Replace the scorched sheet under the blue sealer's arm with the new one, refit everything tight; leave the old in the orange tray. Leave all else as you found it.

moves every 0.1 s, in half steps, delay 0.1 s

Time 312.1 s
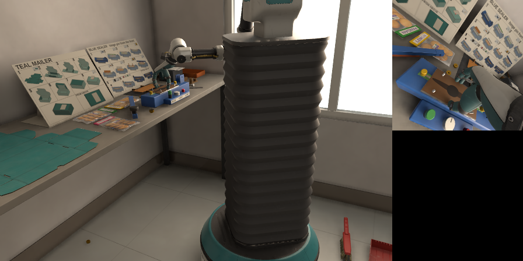C523 R452608656500600498414501551054t516514624i523582625m506584625r490541563l479540557e554560643

R500486498t501512499i500495500m500491499
Rt501513498m500491498l500500499
Rt501515498i500494500m500490498r499501499l500500499
Rt501516498m499489498r499501498
R500496498t501517498i500493499l500500499
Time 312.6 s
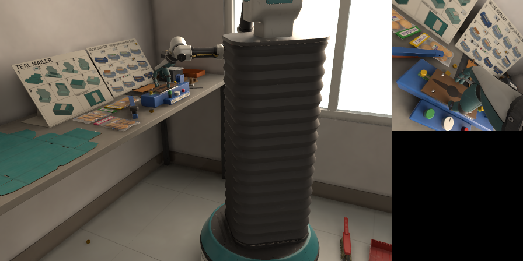C523 R452606656500600498414501551054t515514625i523581626m506584626r490541561l478540555e554560644

Rt501518497m499488497l500500498
Rt501520497i499492499r500500498
R498496500t501521496i499491499m500487497r500501498l500501498
R498494500t501520497i500492499m500488498r500501498l501501498
R498492500t501517497i500493499m500489498r500501498
R500488498t501516498i500494499m500490498r500501498l500501498
R500488498t501515498i499495500r500501498
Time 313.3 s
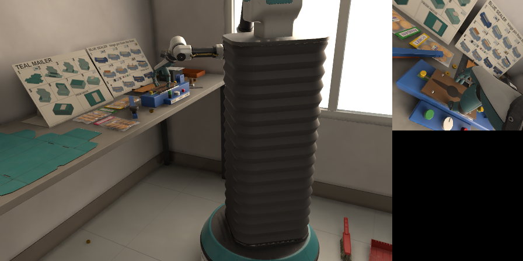C523 R451605656500600498414501551054t515513625i524581625m507583626r490542558l479541552e553560645

R500486498t501514498m499491498
R500482498t501513498i499496500
R500470498m500492498
R500456496t501512499
R500450498
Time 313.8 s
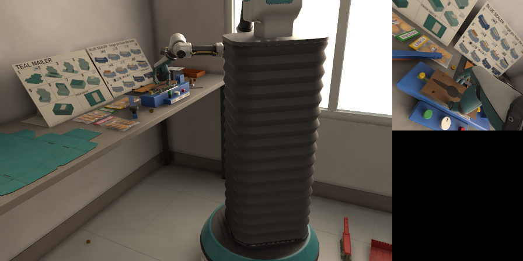C523 R451600656500600498414501551054t515513624i523581626m506583625r490543556l478542551e553558647

R500456498
R500470498
hold
hold
hold
